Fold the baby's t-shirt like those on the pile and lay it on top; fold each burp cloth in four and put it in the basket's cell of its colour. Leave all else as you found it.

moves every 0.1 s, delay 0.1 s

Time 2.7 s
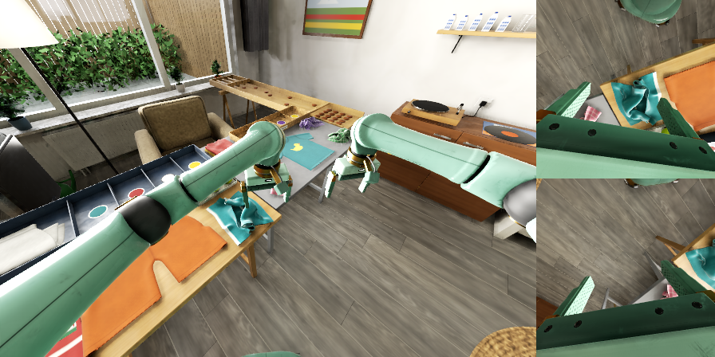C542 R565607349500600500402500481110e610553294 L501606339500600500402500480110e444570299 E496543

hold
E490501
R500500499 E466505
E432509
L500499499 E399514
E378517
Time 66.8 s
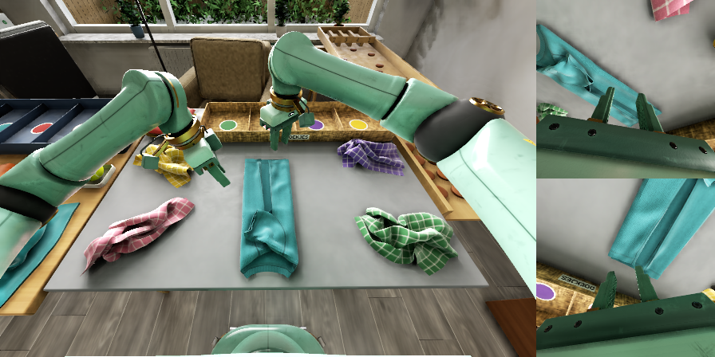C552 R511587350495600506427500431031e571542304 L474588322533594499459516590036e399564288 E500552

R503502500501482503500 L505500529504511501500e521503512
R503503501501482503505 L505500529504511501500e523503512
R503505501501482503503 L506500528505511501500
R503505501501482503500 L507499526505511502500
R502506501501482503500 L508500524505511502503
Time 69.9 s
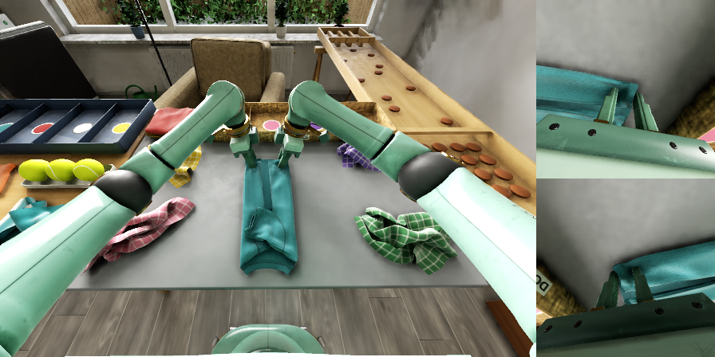C551 R513608353479598499500499400023e573562300 L489607352522597500499501600026e433571298 E500552

R501503496 L500504495500500500490
R500503496500500500492 L500504496500500500496
R500503495 L500504495
R500503496500500500497 L499504496500500500495
R500503496 L499504495
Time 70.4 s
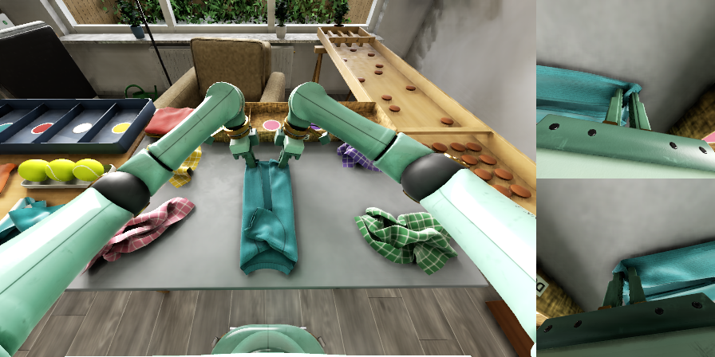C551 R513607351478598500500500400011e575563300 L489607350523597500499500600012e432572297 E500552

R501503496500500499495 L500504496
R501503495 L500504496
R501503496 L499504495
hold
hold
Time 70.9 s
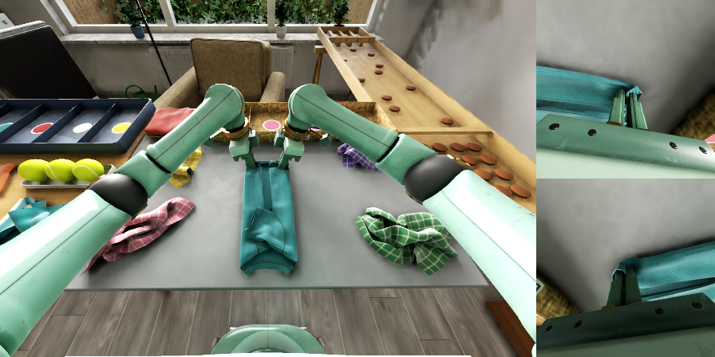C551 R512607349479598500500500400004e576563299 L489607348523597500499500600006e430572297 E500552

hold
R501496497501500500500 L500497498500499501500
R501488495 L499489496501499501500
R501478492503501500500 L499479492503499500500
R501472490504501500500 L498472489504499500500
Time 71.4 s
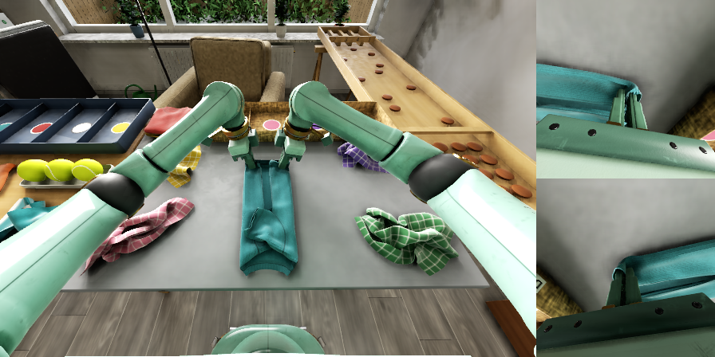C552 R513604347479598501500501400004e578562299 L489604346522598501498499600006e429572296 E500552

R501470488504501500500 L499470487504499500500
R501472486504501500500 L500472486504500500500
R501473483503501500500 L500474484503500500500
R501475480502500500500 L499475481502499500500
R501477478501500500500 L499475478
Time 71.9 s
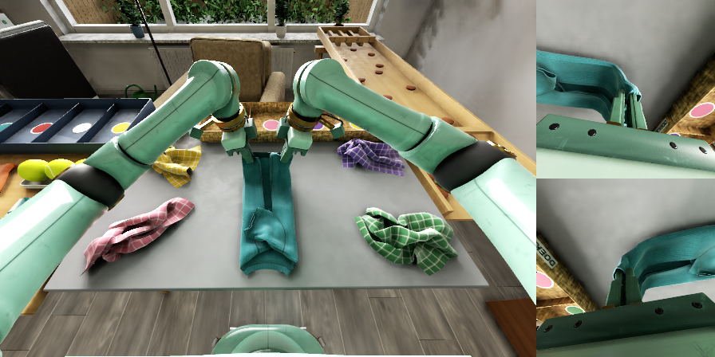C552 R513590340478597509498509400004e585555299 L488590339522597509497492600006e422566298 E500552

R501479476 L500477476500500500500e489487502
R500480474 L500480474
R500482474499500501500e508490499 L500482474500500499500
R500483472e508491498 L500483472
R501486471 L500486471
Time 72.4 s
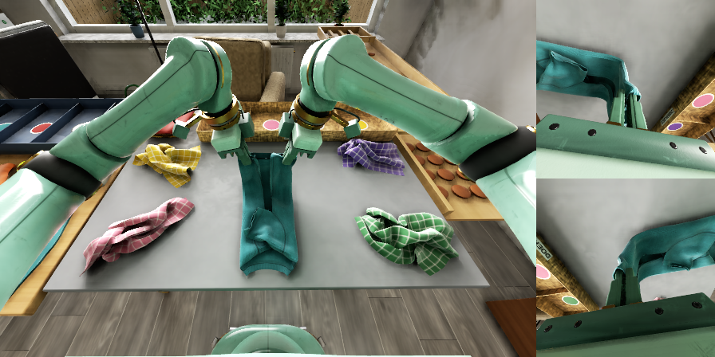C552 R513579327477597510498510400004e590548299 L488579327523597511496490599006e416559298 E500552

R500490469 L500489470
R500494468 L500493468498501500500
R500498468498500501500 L500497467497501499500
R500502467496499501500 L500502466496501500500e494500497
R500507467496499500500 L500506467496501500500
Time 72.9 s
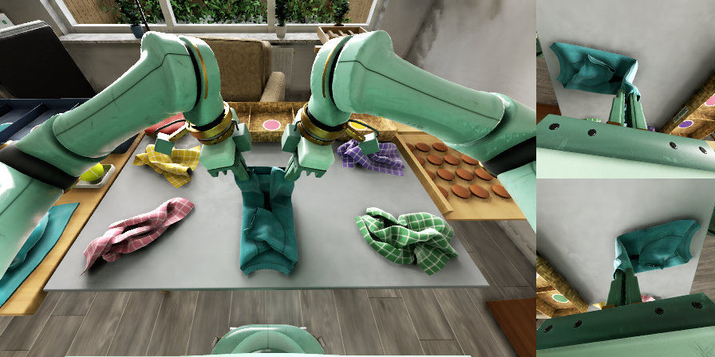C551 R513576311476597509498508400004e594544297 L488576311524597509497492600006e411553298 E500552

R500509468496499499500 L500509468496501500500
R500511469496499500500 L500511468496501500500
R500512469496499500500e501509499 L500512469496501500500
R500513470496499500500e499511499 L500514470495501500500
R500515471496499500500e499511499 L500515471495501500500
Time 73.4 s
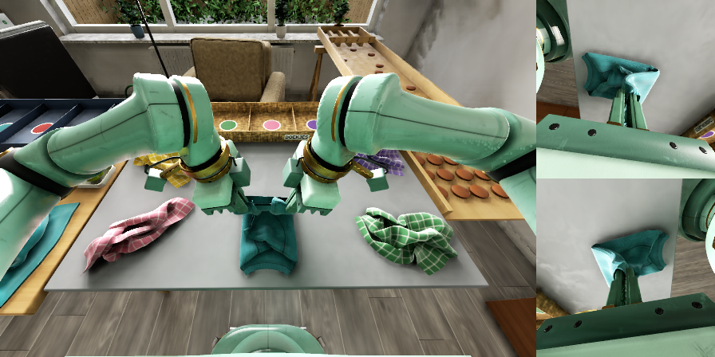C551 R513582295476597502499502400004e596546296 L488581295524597502498498600006e409555296 E500552

R500518473496499500500e499513498 L500518472496501500500
R500521475495499500500e499517497 L500520474496501500500
R500522477496499500500e498519497 L500523478496501500500
R500523480496499500500e499520496 L500524481496501500500
R500520484e499518495 L500520485497501500500
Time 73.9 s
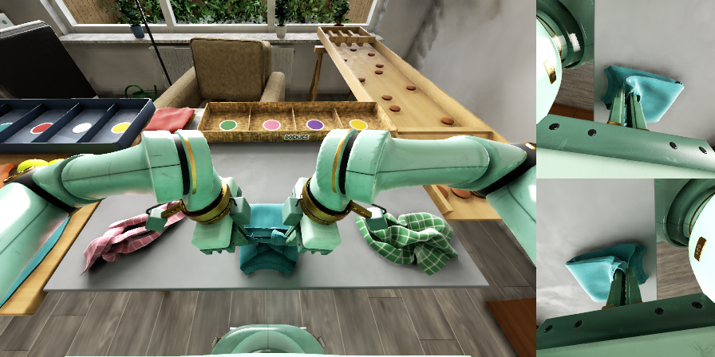C551 R513592282477597495501495400004e595553295 L488592281524597495500506600006e408563294 E500552

R500514490498499500500 L500513489498500501500
R501507494 L500506494
L500502498
hold
hold
hold
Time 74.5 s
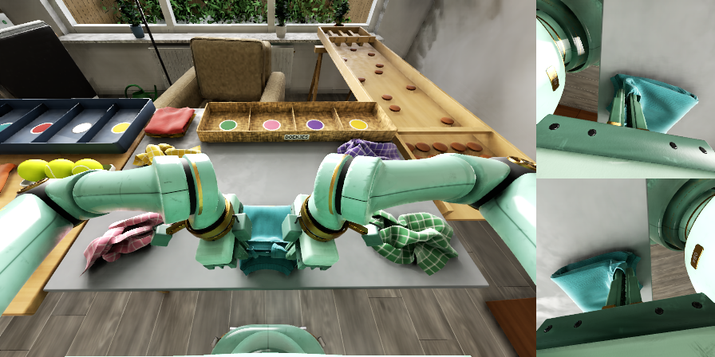C551 R513597279477597492502492400004e596559294 L488597278524597492500508600006e408569291 E500552

hold
hold
R500500500
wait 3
R500504498498500500500 L500504498498501500500
R501508496496500500514 L499508496496501500506
R501507495496500500508 L499508495496501500500
R501503495 L499504495499500500514
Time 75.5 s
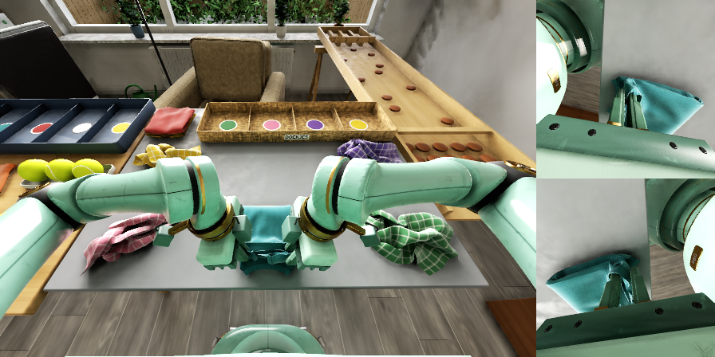C552 R513600278477597488502489401018e596561293 L488599277524596488501512599012e408571290 E500552

R500501495500500500507 L500501494500500500500
R500499495500500500510 L500498494e501503499
R501495494 L499494494
R502490494 L498491494
R503484493497499500500 L497485493497501500500
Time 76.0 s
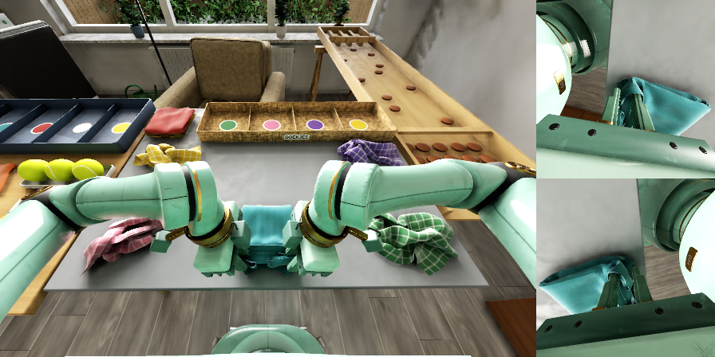C552 R514599275476596488503488401022e596561293 L487598274524596488502512599020e408572289 E500552

R505479494494498500504 L495480493494502500506
R507474497 L493474497495501500500
R509472502498500499503 L493473501498500500510
R511477508501501499500e509481499 L495478507501500501500
R513483514503503499505e513486496 L498486513503500502507
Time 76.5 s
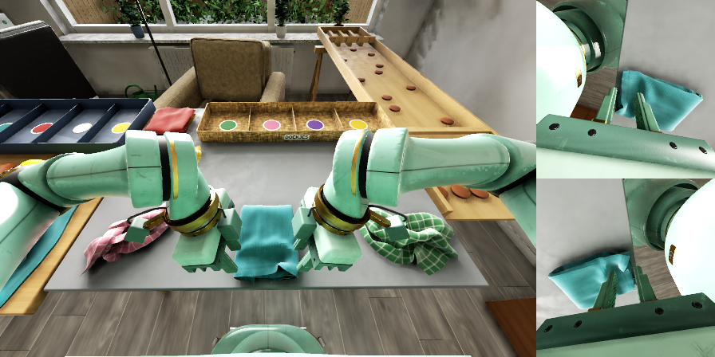C551 R517587275477596482504483402029e599551294 L485587273524596482503517598030e406562293 E500552

R519484522505505498500e519485492 L501489520505499504500
R525482528507507497505 L502488526506499505507
R529482530508508497500 L502488528507499506500e511481509
R531484530507508497500 L503490530507499506507
R532486529504509497500 L504494531507498506500
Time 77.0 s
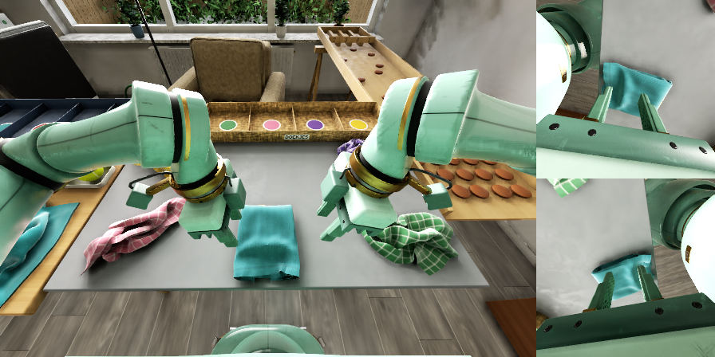C551 R529578287479598495492494401039e609542289 L485581285516598492500508600051e408552297 E500552

R534489529502510497500 L505496530507499506503
R534491527500511496500 L508499528505500505500
R535491527499511496504 L510501528502500504500
R536492526499511496500 L512504527501499504500e519502506
R537494525499512496500 L514506526500500504505
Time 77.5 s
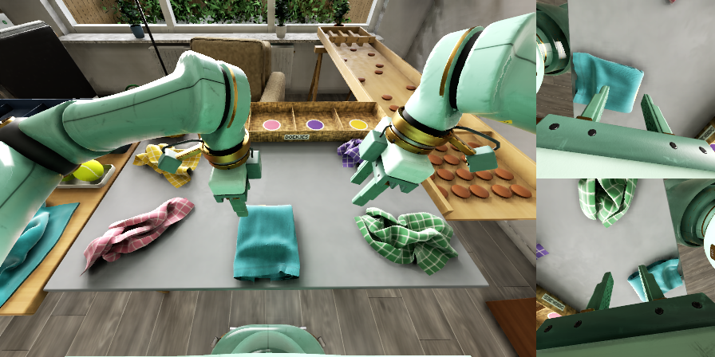C551 R547573302484599499474495404043e620537278 L489580301507600499499501600054e416546301 E500552

R538495524499512496497 L516507523500500504500
R537496522499511497500 L516508521501500503500
R530498518499508497500 L514508516501500502500
R520499512499506498500 L510506510
R510499506 L505503505501500501500
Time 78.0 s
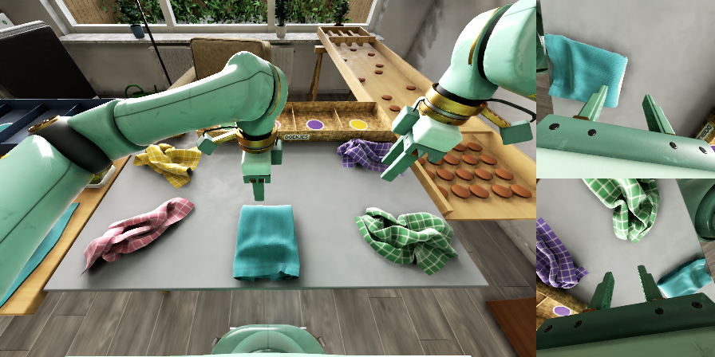C551 R565571313489599499457495410040e626535271 L497584311500600499499501600059e427547304 E500552

L501500501501500500504
R500500499501500499500 L500499499
L500500499500500500497
hold
hold
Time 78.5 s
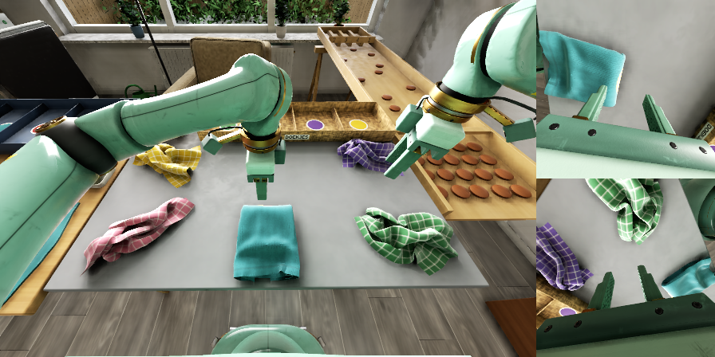C551 R567571314490600500455496411040e626535270 L498585312500600500499500600060e429548304 E500552

hold
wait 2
L500499499
L499499496 B503500500
L499499493 B506500500
L499500491 B509500499
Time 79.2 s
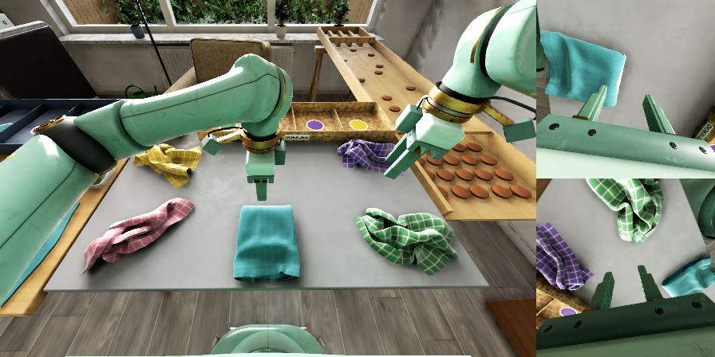C551 R566571314490600500455496411040e626535270 L497584312500600500499500600060e428547304 E500552

L500500488 B512499499
L500500486e499502500 B514499500
L500500486 B514500500
L499500486 B514500500
L499499486 B514500500
